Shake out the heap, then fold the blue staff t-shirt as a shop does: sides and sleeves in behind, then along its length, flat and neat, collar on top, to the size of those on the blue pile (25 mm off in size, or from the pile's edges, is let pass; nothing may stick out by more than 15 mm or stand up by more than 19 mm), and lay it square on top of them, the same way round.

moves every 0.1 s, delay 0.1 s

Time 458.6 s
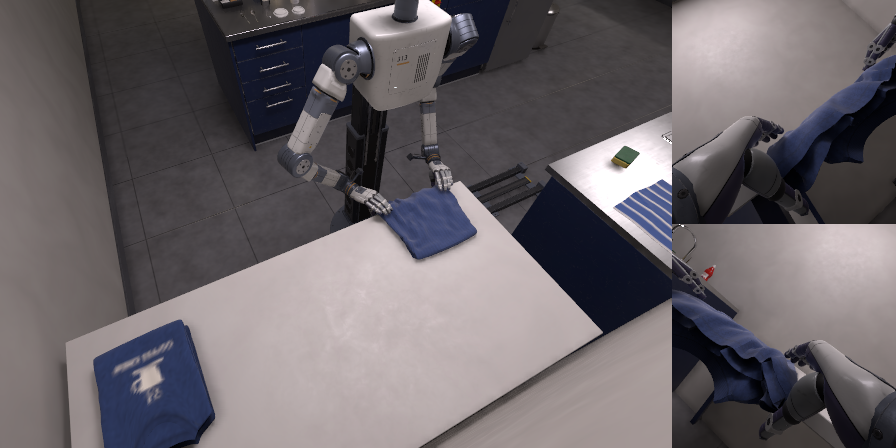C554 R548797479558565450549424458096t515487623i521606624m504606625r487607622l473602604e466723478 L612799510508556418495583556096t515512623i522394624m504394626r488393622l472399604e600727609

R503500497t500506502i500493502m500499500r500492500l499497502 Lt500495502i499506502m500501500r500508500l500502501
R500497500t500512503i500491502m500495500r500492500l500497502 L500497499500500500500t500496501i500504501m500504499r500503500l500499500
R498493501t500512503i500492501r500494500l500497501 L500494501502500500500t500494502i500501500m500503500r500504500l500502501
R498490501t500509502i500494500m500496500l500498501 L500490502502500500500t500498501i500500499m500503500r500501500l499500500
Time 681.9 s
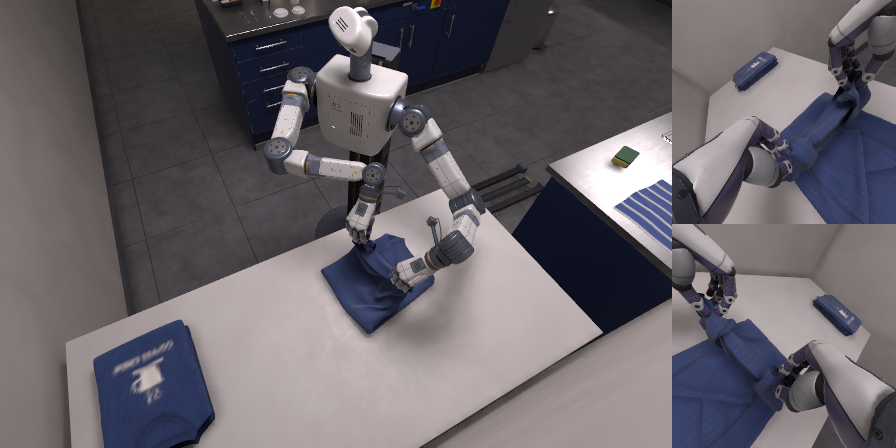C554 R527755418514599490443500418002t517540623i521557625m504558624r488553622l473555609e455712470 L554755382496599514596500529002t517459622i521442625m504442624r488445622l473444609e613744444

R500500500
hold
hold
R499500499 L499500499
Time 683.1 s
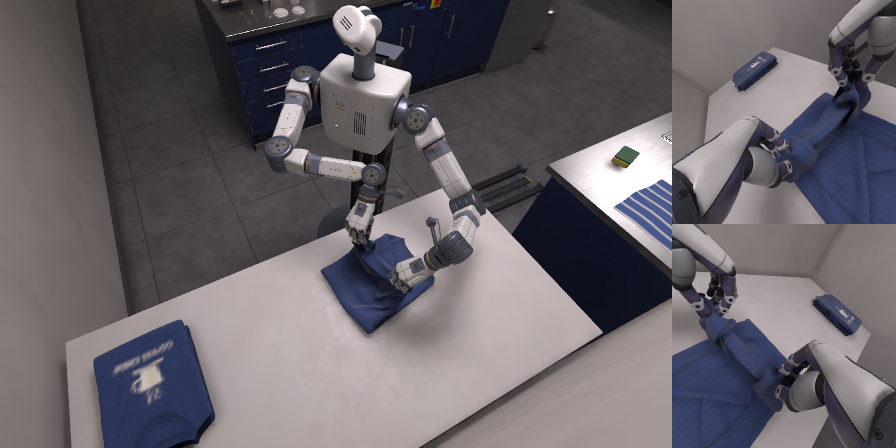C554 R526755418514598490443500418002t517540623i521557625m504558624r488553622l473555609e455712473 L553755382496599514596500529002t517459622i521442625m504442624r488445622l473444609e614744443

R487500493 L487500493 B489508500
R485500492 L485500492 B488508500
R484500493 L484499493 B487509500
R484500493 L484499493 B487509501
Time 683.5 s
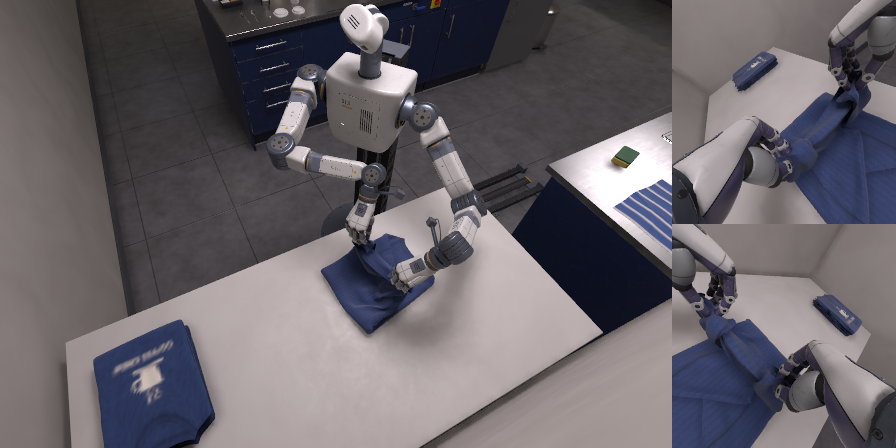C554 R526755418514599490443500418002t517540623i521557625m504558624r488553622l473555609e457712477 L554755382496599514596500529002t517459622i521442625m504442624r488445622l473444609e615744443

R485500493 L485500493 B487509501
R484500492 L485500492 B487510500
R483500492e489495503 L483500492 B487510500
R484500492 L484500492 B487509500
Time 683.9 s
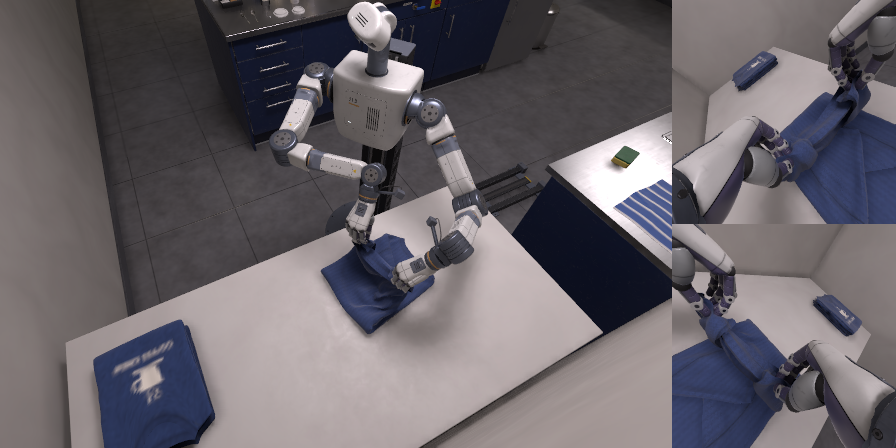C554 R526755418514599490444500417002t517540623i521557625m504558624r488553622l473555609e459712481 L554755382496599514596500529002t517459622i521442625m504442624r488445622l473444609e616743443

R484499493 L484500493 B487509500
R485499493 L485500494 B488509500
R486500493 L486500494 B489508500
R487500493 L487500493 B489507500
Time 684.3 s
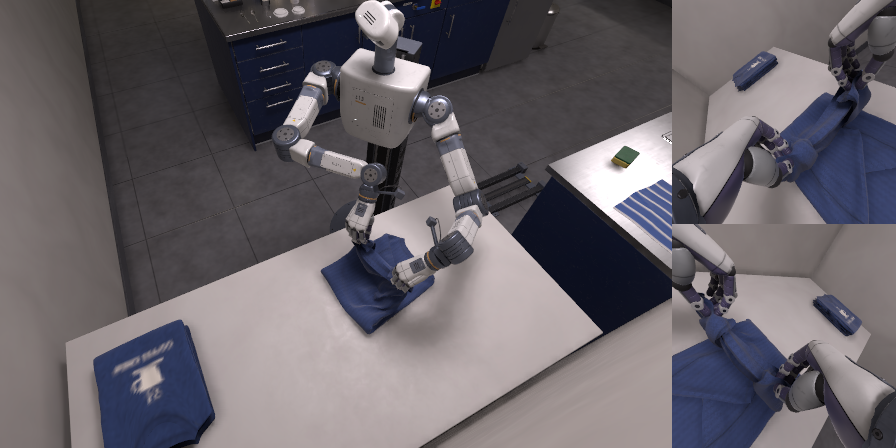C554 R526755418514598490444500417002t517540623i521557625m504558624r488553622l473555609e461711485 L554755382496599514596500529002t517459622i521442625m504442624r488445622l473444609e616742443

R488500495 L488500494 B490507500
R489499496 L489499495 B492506500
R491500496 L491500496 B493505500
R492501496 L492500496 B494504500
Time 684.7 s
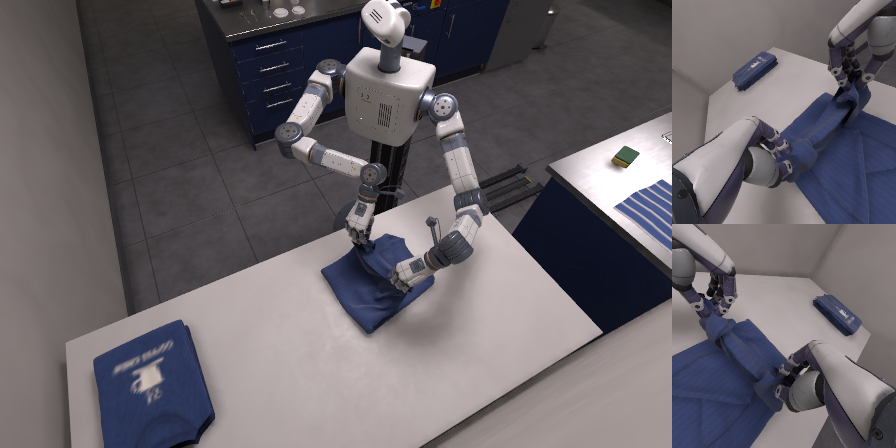C554 R526755418514598490444500417002t517540623i521557625m504558624r488553622l473555609e463711489 L554755382496599514596500529002t517459622i521442625m504442624r488445622l473444609e616741443

R493501497 L494500497 B495503500
R495500498 L496500498 B497503500
L497500499 B498502500
hold
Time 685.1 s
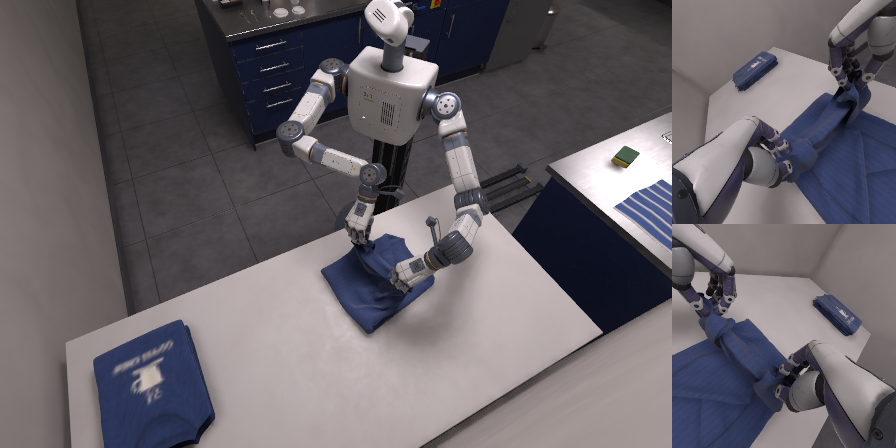C554 R526755418514598490443500417002t517540623i521557625m504558624r488553622l473555609e464711491 L554755382496599513596500529002t517459622i521442625m504442624r488445622l473444609e617741443

hold
R499499500
hold
hold
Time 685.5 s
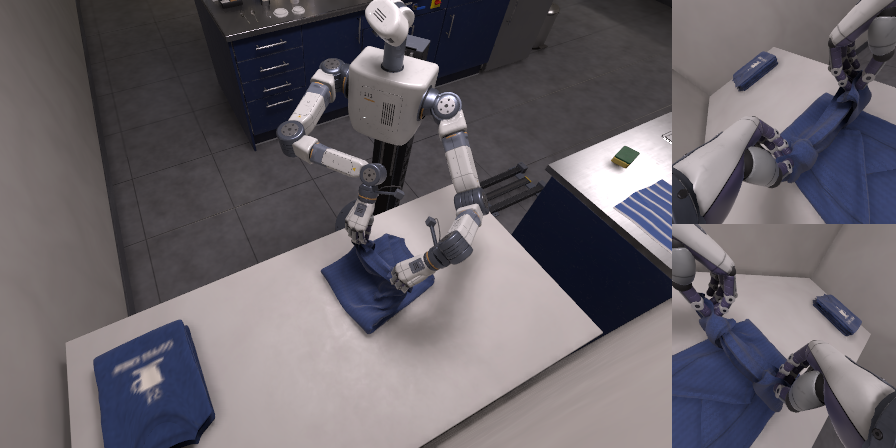C554 R526755418514598490444500417002t517540623i521557625m504558624r488553622l473555609e464711491 L553755382496599513596500529002t517459622i521442625m504442624r488445622l473444609e616741443

hold
hold
hold
R503503503499500500500 L503503502500500501500
R505507505498500501500 L506506505499500502500
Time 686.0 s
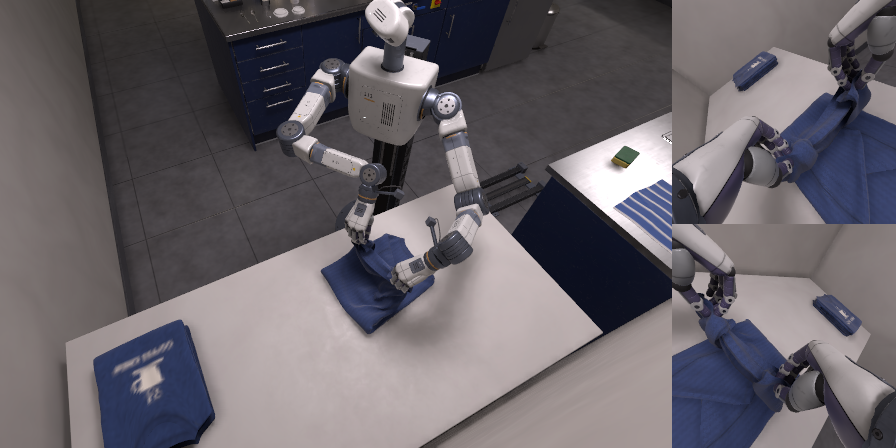C554 R526755418514598490443500418002t517540623i521557625m504558624r488553622l473555609e464711491 L553755382496599513596500529002t517459622i521442625m504442624r488445622l473444609e616741443

R508510508497501501500 L509509507499499503500
R510511509497501501500 L510511507499499503500
R510513510496501501500 L510513508499499504500
R509515510496501501500 L511514508499499504500
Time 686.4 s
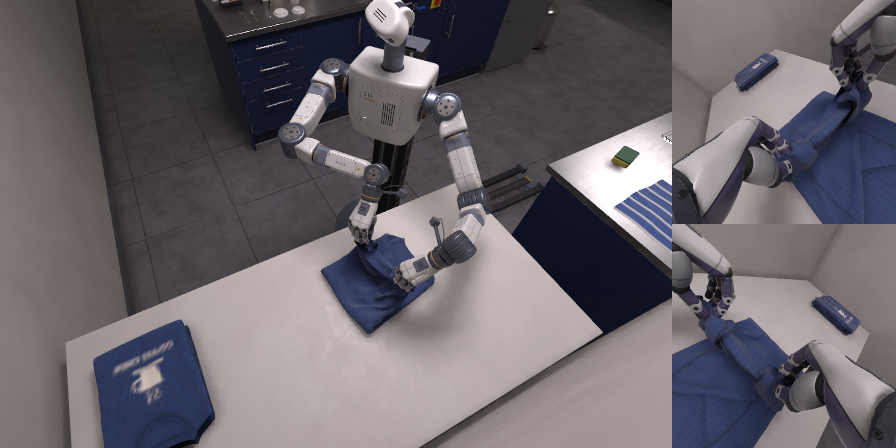C554 R529759421513598486443496418002t517540623i521557625m504558624r488553622l473555609e465713491 L557759384492599512595504530002t517459622i521442625m504442624r488445622l473444609e621744447

R510516509496501501500 L511515508499499504500
R511517509495501502500 L511516508499499505500
R511517509495501502500e507516501 L511517508499499505500
R511518509495501502500l500499500e508523503 L511518508499499505500
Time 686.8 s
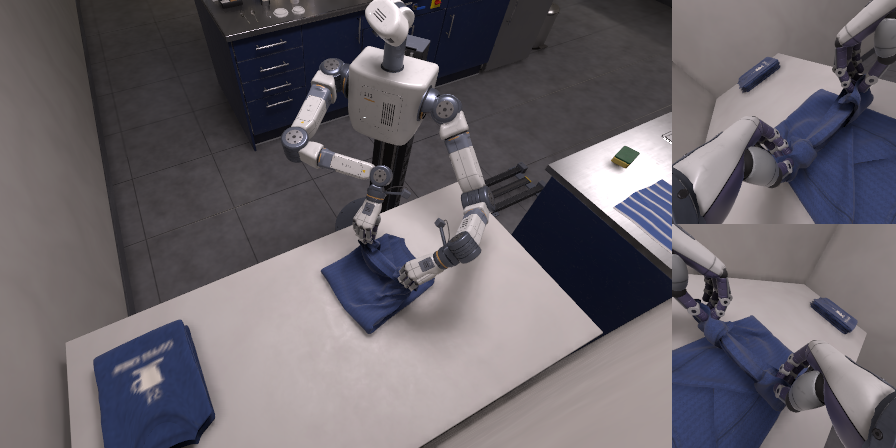C554 R533765424511597479442489419002t517540623i521557625m504558624r488553622l473555609e467717491 L561765388485598510594511532002t517459622i521442625m504442624r488445622l473444609e627749453

R510518508495501502500m500497499e509529505 L510518507498500505500
R509517507495501502500e511530506 L509517506498500506500
R508516506495501502500t500510497e510530508 L509516506499499505500
R508515506495501502500e510527508 L508515506499499504500
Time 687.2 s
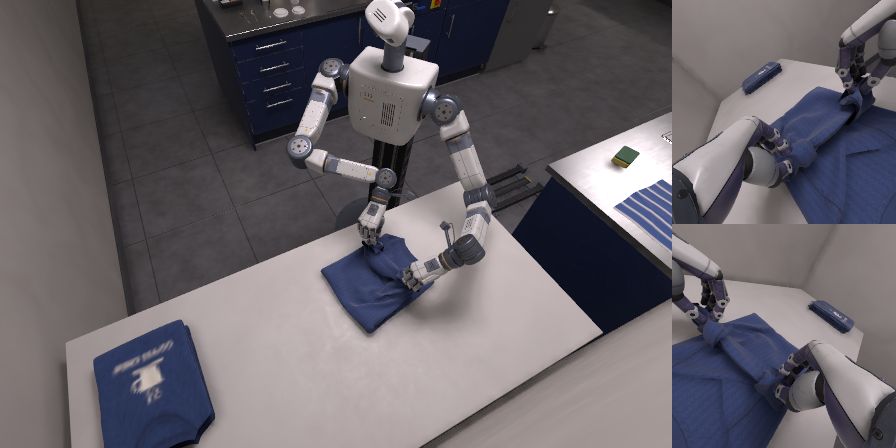C554 R537772427508596472441482421002t517540623i521557625m504557625r488553622l473554609e470728493 L564772390478597507593519532002t517458622i521442625m504442624r488445622l473444609e632755460

R506514505496501502500e509523508 L506514504499499504500
R505512504496501501500i499492497r500499500e507518506 L505512503499500503500
R502507502i499491497m500496499e504510504 L503507502
hold
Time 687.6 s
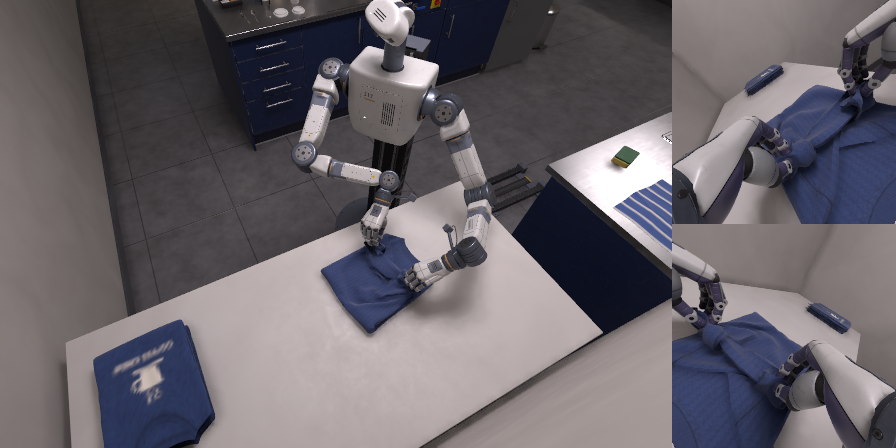C554 R539777429506594467440477423002t517541623i521558625m504558625r488553622l473554609e474737496 L567777392473596506592523532002t517458622i521442625m504442624r488445622l473444609e634758465

R500500500
Rt500510496r500499500l500499500
hold
R501502500 L501502500500500501500
R502505501499501501500e504508503 L502504501500499502500
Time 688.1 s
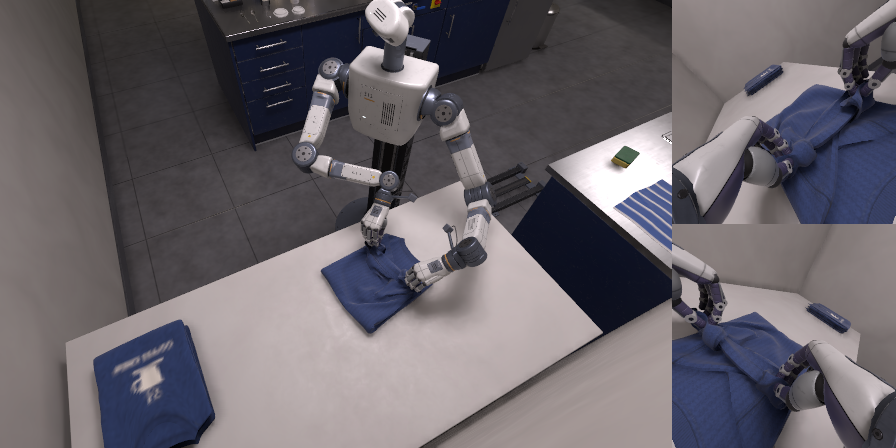C554 R539777429506594467440477423002t517541623i521558626m504557625r488552622l473554609e474738497 L567778392473596506592523532002t517458622i521442625m504442624r488445622l473444609e634758466

R503508502498501501500e506513505 L504508502499499502500
R504510503498501501500e507515506 L505510503499500503500
R505511504497501501500e507515507 L505511504499500503500
R506511504497501501500e508515507 L505511503499499503500
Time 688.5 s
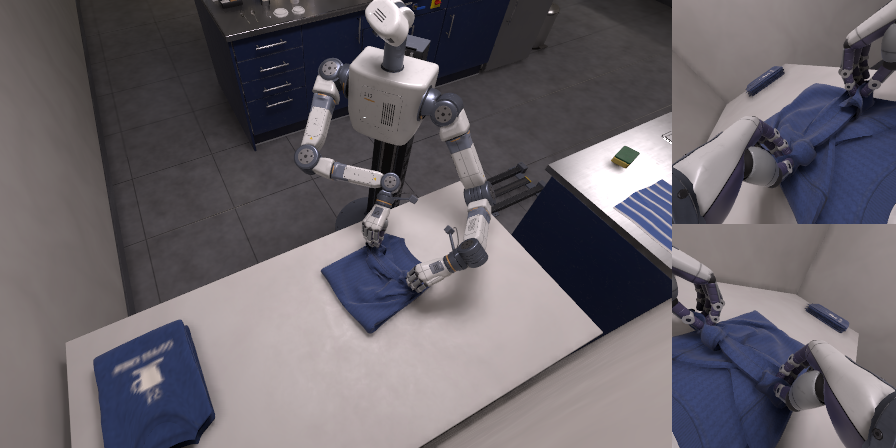C554 R540781430504593464440474425002t516540623i521557626m504557625r488552622l473553609e476742498 L568781393470595505591527532002t517458622i521442625m504442624r488445622l473444609e635760468

R505510503497500501500e508514507 L505511503499499503500
R504510503498500501500e507513507 L504510503
R503507503t500509497e506510506 L503507503500500501500
R503504502499501500500t499504499i500495498m500498499r500502500l500503500 L502503502500500501500
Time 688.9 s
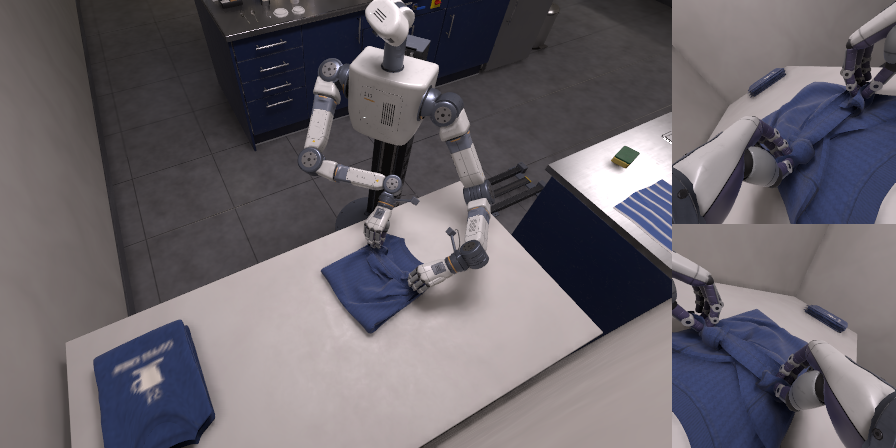C554 R542785431503592461440471426002t517541623i521557626m504557625r488552622l473553609e479748501 L570785394467594503589530533002t517458622i521442625m504442624r488445622l473444609e636762472

R502501501t499495501i500501500m500502500r500508500l499508500 L502501501t500494498
R503500502t499493501i500503500m500503500r500508499l499509500e503505502 L503500502t499500500i500503500m500501500r500498500l500497500
R503499502t499490501i500507500m500507500r500508499l500507500e503506503 L503499502t499509502i500497501m500496501r500492500l500494500
R504499503r500506500l501506500 L504498503t499511502i500495501m500495501r500491500l500494500
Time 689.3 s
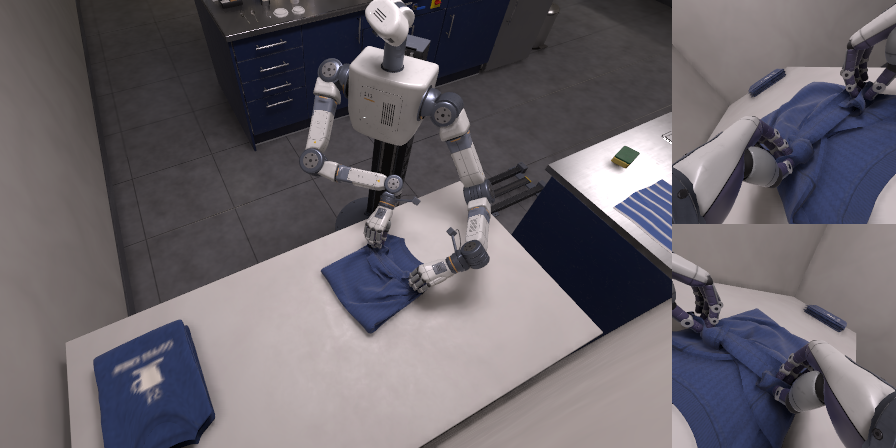C554 R543785432503592461439470426010t516535624i521559625m504560625r488559621l472562609e480750502 L571785395466594503589531533004t516460623i521442625m504442625r488444622l473442609e636762473

R504497503t500493500i500506500m500506500r500507500l501507500 L504497502t499514501i500491500m500492500r500491500l500490500
R504496503t500496500 L504496503t499508500i500494500r500494500
R504494503t500495500i500505500m500505500r500506500l500506500 L504494503t500507500i500494500m500494500r500494500l500492500
R505492503 L505492504t500503500
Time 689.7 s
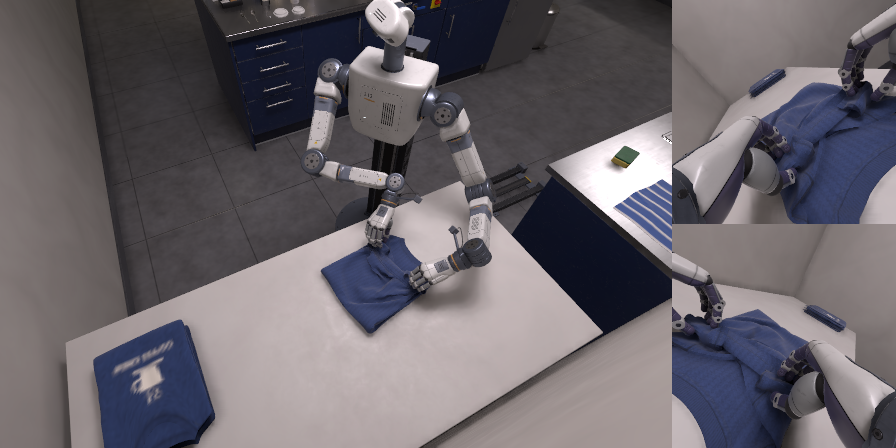C554 R545784433503592461439470427025t515527624i521566625m504567625r487567621l473569609e481751503 L572784396466594503589531533025t515474624i521433625m504433625r488433622l473432609e638762474

R504489503501500500500t500497500i500503500m500503500l500503500 L504489502500500499500t500503500i500497500m500497500r500497500l500496500
R501486504502500500500r500501500 L503486499500499497500
R498481505504500499500t500498500i500502500m500502500r500501500l500502500 L503481496500498496500i500498500m500498500r500498500
R497477505505501499500r500501500 L503477495500497495500t500501500
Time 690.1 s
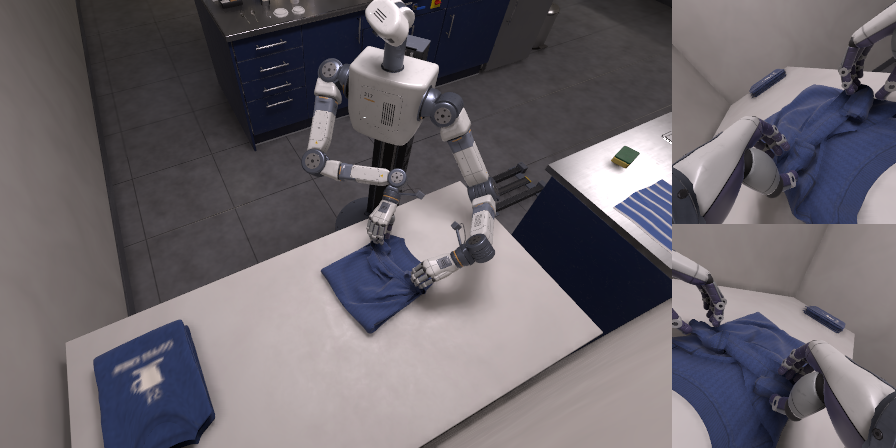C554 R546779435503593462439472426031t515524624i521570625m504570625r487571621l473573609e482750502 L574779396468595503590529534032t515477624i521430626m504430625r488429622l473427609e640761474

R497475505506501498500t500498500i500502500r500502500e497487491 L503475494500497494500t500502500l500499500
R498474506506501498500m500501500l500501500e495479487 L503474494500497493500i500499500m500499500r500499500
R497475505506501498500m500501500l500501500e493475486 L503476494500497494500m500499500l500498500
R498478505505500499500t500499500e494476487 L502478495500498495500
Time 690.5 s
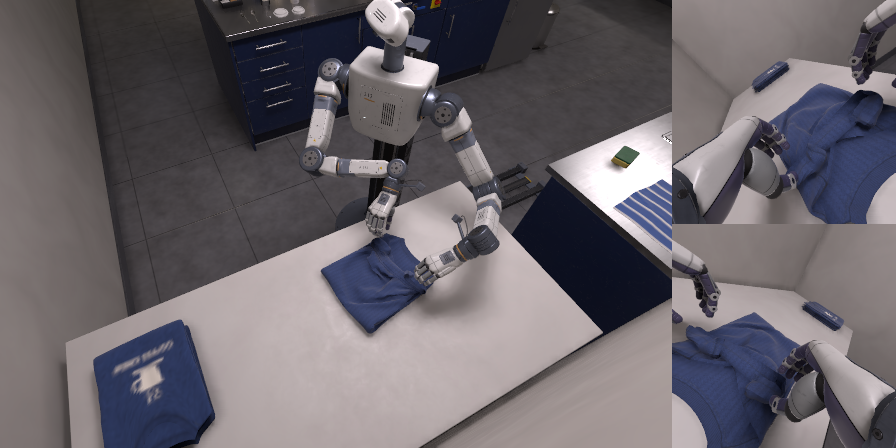C554 R545769437505595470437479425035t515522624i521572625m504572625r487573621l473574609e481745498 L576769394476597502590521538035t515478624i521428626m504428625r488428622l473426609e642756469

R498485503504500499500e495481491 L501484497500499496500
R499493502
L501498499
R500500500
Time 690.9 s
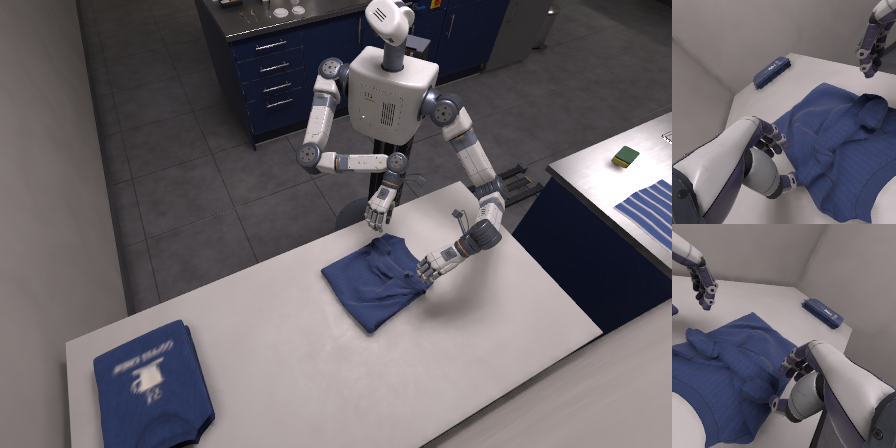C554 R544764439506596474437483424036t515521624i521572625m504572625r487573621l473575609e479738495 L576764393481598502590517539036t515479624i521428626m504428625r488427622l473425609e643751466

hold
R500500499 L499500500
R497500494502500499500e496492497 L494501500501500498500
R495501488505499497500e492484494 L489501499502501495500
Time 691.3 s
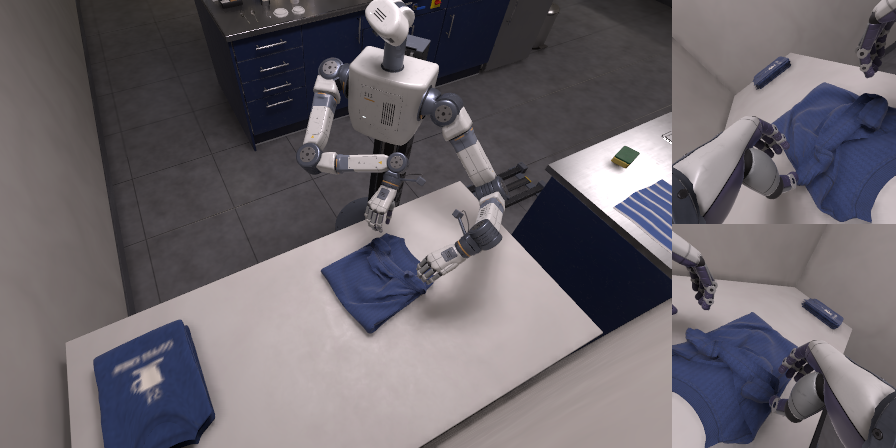C554 R544764438506596474437484424036t515521624i521572625m504572625r487573621l473575609e479738495 L576764393481598502590517539036t515479624i521428626m504428625r488427622l473425609e643751466

R492502483507498496500e489481494 L486502497503502493500
R491503481508498494500e488481495 L485503497504502491500
R491505481509497493500e489482496 L484505498505502490500
R492507482509497493500t500501500e490481496 L484507499505503489500l500501500
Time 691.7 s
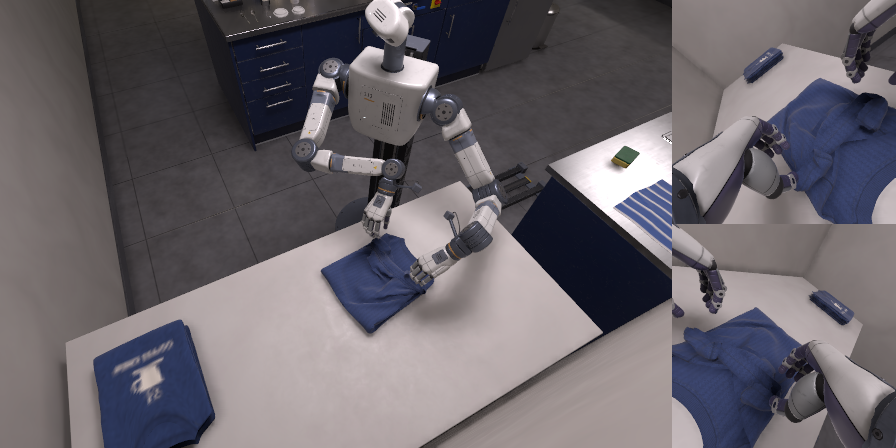C554 R541765432512598484438495422036t515521624i521572625m504572625r487573621l473575609e475731492 L571765392491599507593505538036t515479624i521428626m504428625r488427622l473425609e639749460

R492510482510497493500e492484497 L485510499506503489500
R493512483510497493500e495486497 L487513498506503488500
R495514486510497493500e497488497 L489515498506503488500
R496515489510497493500t500501500r500499500l500499500e498491498 L491516499505503488500t500499500i500501500r500501500
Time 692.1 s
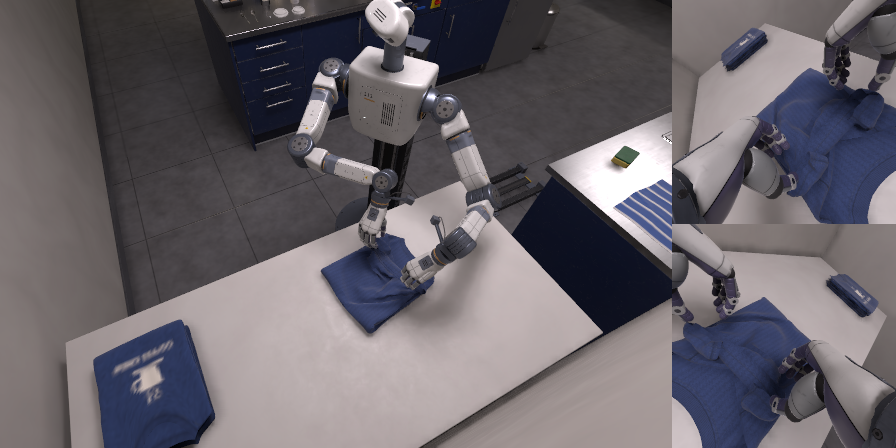C554 R539769425522598499442512419035t515522624i521572625m504572625r487573621l473575609e472725491 L566769392508598516593487533036t515479624i521428626m504428625r488427622l473426609e631747453

R497516492510497492500t501500500i500499500m500499500e500498499 L493518500505503489500m500501500
R498518495510497493500t501500500 L495519500505503490500
R499521498t500499500 L497522500503502493500
R500524499503500498500 L500524500
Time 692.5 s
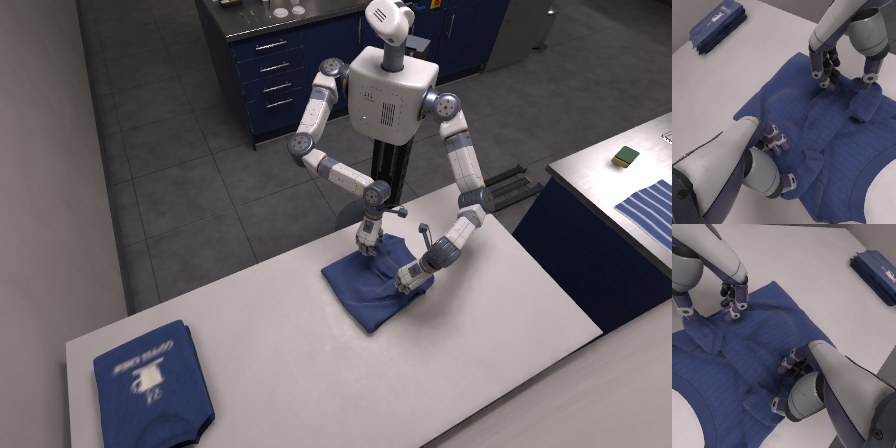C554 R538776423531594514447529420034t516522624i521571625m504572625r487572621l472574609e472723491 L564777392523595522592471528034t515478624i521429626m504428625r488428622l473426609e623745448

R502525501t499500500 L501525501
R502523501500500500500 L502523501
R501515501 L501515501
L501506500
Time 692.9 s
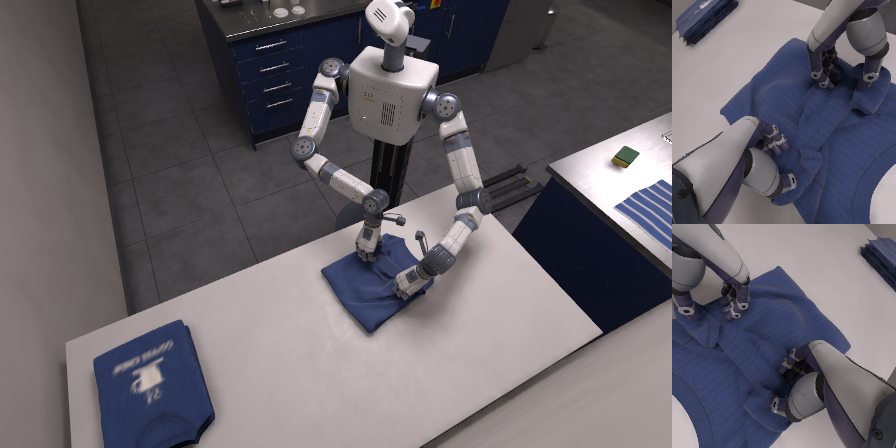C554 R539786423532594515448531421035t515522624i521571625m504571625r487572621l472574609e474728492 L564786392524594523591470528034t515478624i521429626m504429625r488428622l473426609e622748450

hold
hold
R500500500 L500500500
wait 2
R500502500 L500502500
R500504500t500501500r500496500l500496500 L500504500i500501500r500503500l500504500
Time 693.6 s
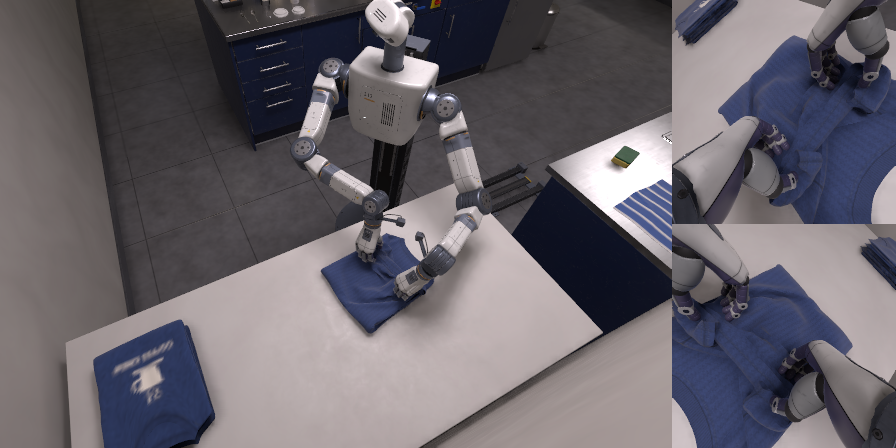C554 R539786423531594515447530421034t515522624i521571625m504571625r487572621l472574609e474729492 L565787392524594522591470528034t515478624i521429626m504429625r488428622l473426609e622748450

R501504501t501506499i500497500m500499500r500494500l500494500 L501504500t501495499i500504499m500501499r500506500l500507500
Rt501512498i500494499m500497499 L502503500t501489498i500507498m500503499
R501502502t501514497i500493499m500496499 Lt501486497i500507498m500504499
R501502502t501511497i500494498m500496499r500498500l500498500 L502501501i500505499r500502500l500502500
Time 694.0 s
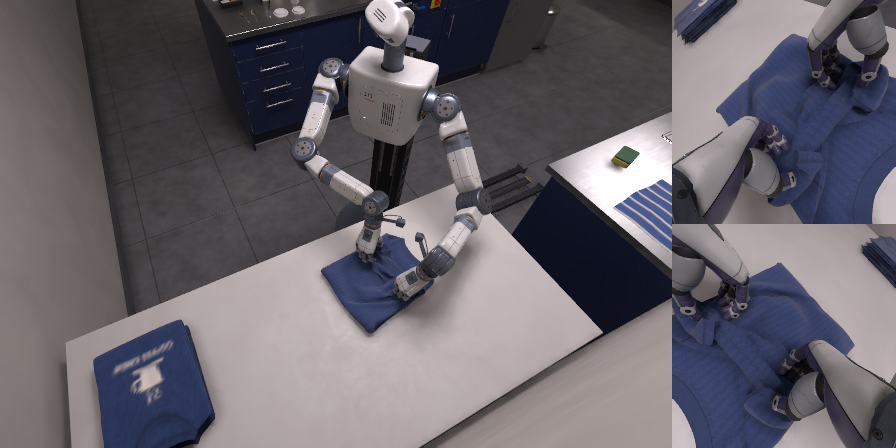C554 R539787424531594515447530421027t515528624i521568625m504570625r487567621l472569609e474730492 L565788392524594522591470528027t516473623i521433625m504430624r488433622l472432610e622749450

R501501502t500507498i500495499m500496500r500497500l500497500 L502501501t500494499i500504500m500503500r500503500l500502500
R502501502t500504499l500497500 L503501501t500496499i500503500m500503500l500503500
R502501502t500503500i500497500m500497500r500498500 Li500504500m500503500r500503500l500503500
R502500502t500503500i500497500r500498500l500498500 L502500501t500497500m500503500r500503500l500503500
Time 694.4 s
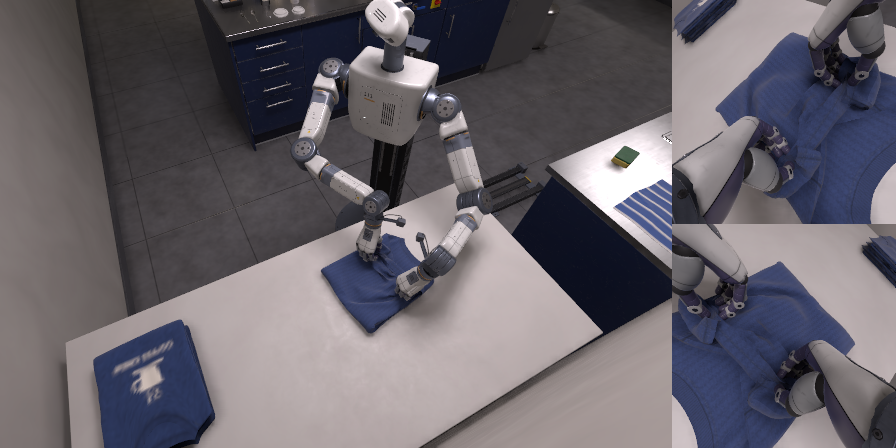C554 R539788424531594515447530421010t516538621i521562624m504565624r487564621l472566609e474730492 L566788392524594522591470528012t516463621i521438624m504434624r488436622l472434610e623749451

Rt500503500i500497500m500497500r500497500l500497500 L502500501t500497500i500503500r500503500
R501500501t500504499i500497500m500497500r500497500 Lt500496500i500503499m500503500r500503500l500502500
R501500501t500504499i500497499m500497500r500497500l500497500 L502500500t500496499i500504499m500503500r500503500l500503500
Rt500504499i500496499m500497499r500497500l500497500 Lt500496499i500504499m500503500r500503500
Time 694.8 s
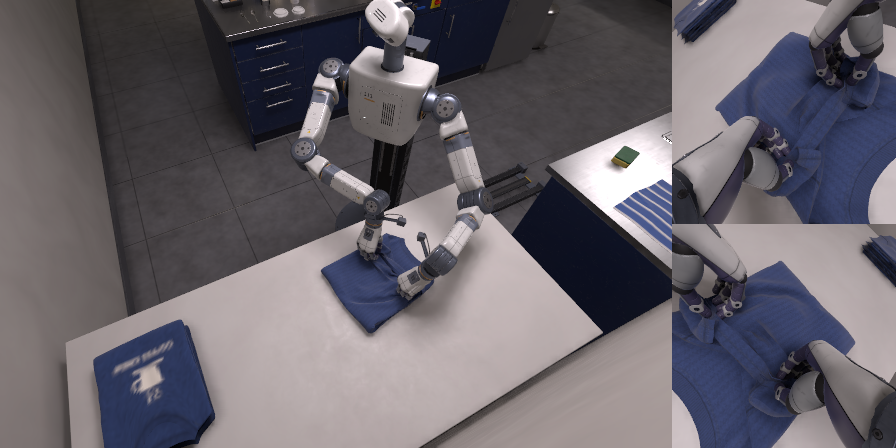C554 R540788425531594515447530421005t516541621i521559624m504562624r487561621l472563609e474730492 L566788393524594522591470528006t516460621i521441624m504437624r488440622l472437610e624749451

R501500501t500504499 L501500500t500496499l500503500
R501500501 L501500501i500504499m500502500r500502500
R501500502t500505499i500496499m500497500r500499500 L502500501t500495499m500502500r500502500
Rl500499500 Li500505499l500501500
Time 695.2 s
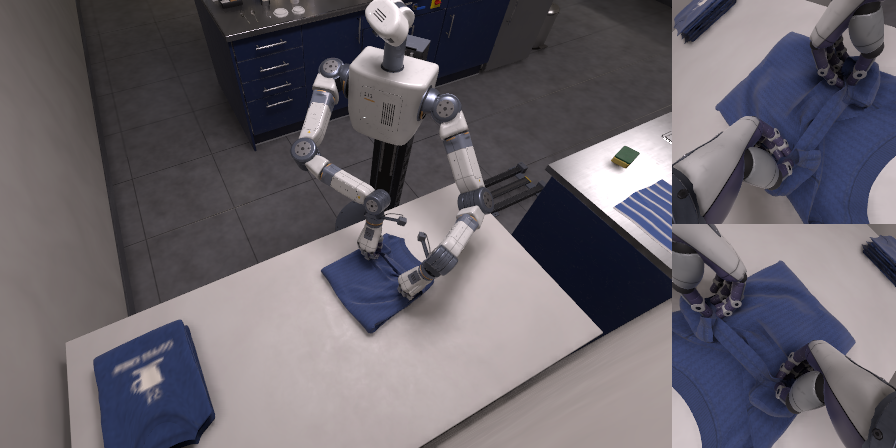C554 R540788425531594515447530421004t516541621i521558624m504561624r488558621l472560609e474730492 L567788393524594522591470528003t516459622i521442624m504440624r488442622l472441610e624749451

R500500501r500499500 Lm500502499r500502499l500502500
Rt500506498i500495499m500497499r500498500l500498500 L501500500t500494498i499506499m500502499r500502499
Lm500503500r500502500
Rm500497499 Lr500502500l501501500
